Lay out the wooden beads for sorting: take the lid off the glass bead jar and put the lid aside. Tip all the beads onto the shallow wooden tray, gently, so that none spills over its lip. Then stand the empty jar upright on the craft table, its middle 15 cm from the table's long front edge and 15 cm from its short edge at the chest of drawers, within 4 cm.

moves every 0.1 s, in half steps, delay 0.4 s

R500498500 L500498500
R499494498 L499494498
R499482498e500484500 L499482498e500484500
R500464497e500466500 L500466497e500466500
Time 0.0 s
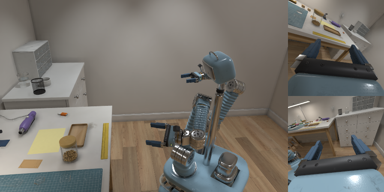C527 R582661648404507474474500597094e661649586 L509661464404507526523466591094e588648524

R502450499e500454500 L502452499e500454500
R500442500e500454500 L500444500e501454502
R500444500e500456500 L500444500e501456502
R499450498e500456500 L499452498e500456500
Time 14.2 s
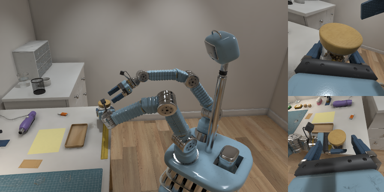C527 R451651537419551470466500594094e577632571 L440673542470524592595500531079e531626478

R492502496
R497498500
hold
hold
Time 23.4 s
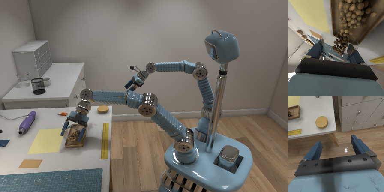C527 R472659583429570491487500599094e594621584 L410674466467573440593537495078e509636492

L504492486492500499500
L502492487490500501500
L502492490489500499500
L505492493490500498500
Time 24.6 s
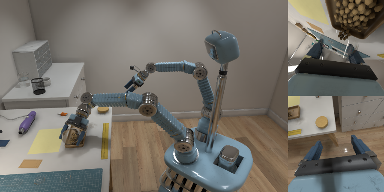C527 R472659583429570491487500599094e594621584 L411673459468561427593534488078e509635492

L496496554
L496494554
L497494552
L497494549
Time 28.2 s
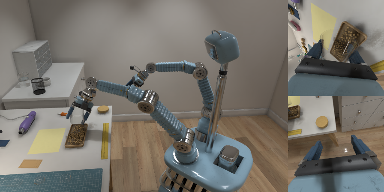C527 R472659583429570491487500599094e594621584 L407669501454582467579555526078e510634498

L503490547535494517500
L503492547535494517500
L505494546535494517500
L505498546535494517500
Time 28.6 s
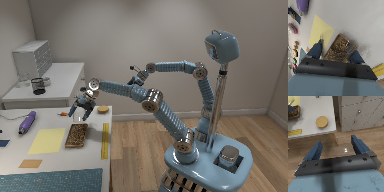C527 R472659583429570491487500599094e594621584 L407669510445582486571555544078e515630494

L503500544535494517500
L503502544534494516500
L504500541534494516500
L505498537531496515500
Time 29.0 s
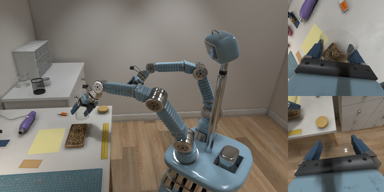C527 R472659583429570491487500599094e594621584 L407668519436577503562549561078e520628491

L505496530527496514500
L503496529527496514500
L502496530530494514500
L502494530534494516500
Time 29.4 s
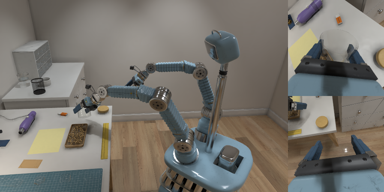C527 R472659583429570491487500599094e594621584 L407670528427566518554539575078e525625489

L505492527535494517500
L503496519535492517500
L503498516535492517500
L502502512531494515500
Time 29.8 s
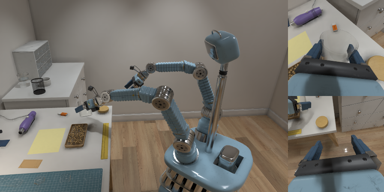C527 R472659583429570491487500599094e594621584 L407670535420554528548527583078e528624490

L502510506526496512500
L503514503518496509500
L504518502
L503518503
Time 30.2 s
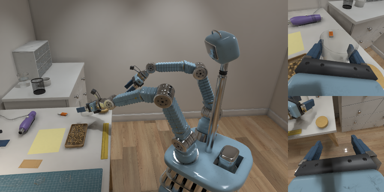C527 R472659583429570491487500599094e594621584 L407670540413535535541510591078e529623492

L503514500
L502506499
hold
hold
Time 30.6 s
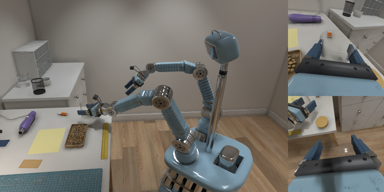C527 R472659583429570491487500599094e594621584 L407673540410524537538500592078e527624491

L503498500501500502516
hold
L503498500500500500500
hold
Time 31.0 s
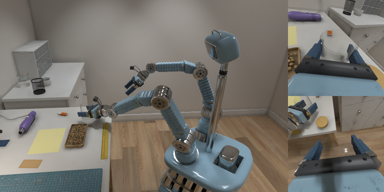C527 R472659583429570491487500599094e594621584 L407676540410525537538500592078e526625491

hold
L507492499
L515490496
L531486490
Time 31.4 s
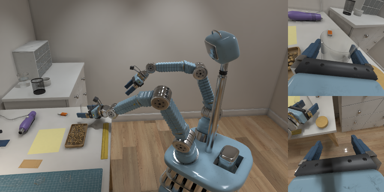C527 R472659583429570491487500599094e594621584 L407676540410524537538500592094e525625491

L545482482
L557476478
L563472473
L570464472
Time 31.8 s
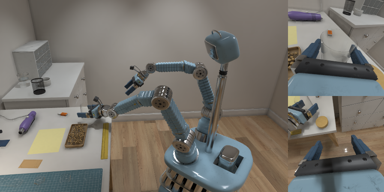C527 R472659583429570491487500599094e594621584 L408676540410524537538500592094e527624490

L573452472
L572444473
L566440473
L551452480
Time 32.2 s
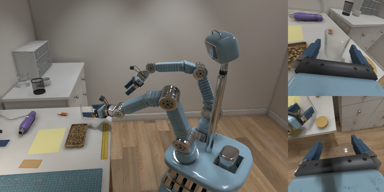C527 R472659583429570491487500599094e594621584 L418672535410524537538500592094e537622484

L535466489
L517482496
L509490498
hold
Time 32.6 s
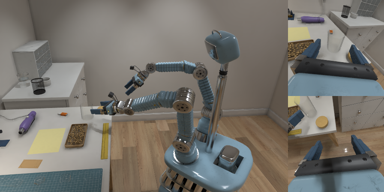C527 R472659583429570491487500599094e594621584 L432662529410524537538500592094e553620475

hold
hold
hold
hold
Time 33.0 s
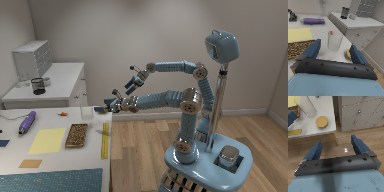C527 R472659583429570491487500599094e594621584 L437658528410525537538500592094e560620474

hold
hold
hold
hold
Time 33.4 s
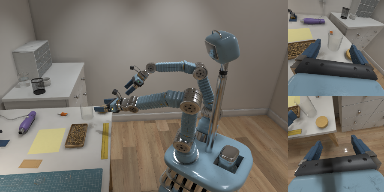C527 R472659582429570491487500599094e594621584 L437658528410525537538500592094e560620474

hold
hold
hold
hold
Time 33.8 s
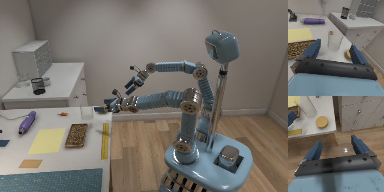C527 R472659582429570491487500599094e594621584 L437658528410525537538500592094e560620474

done
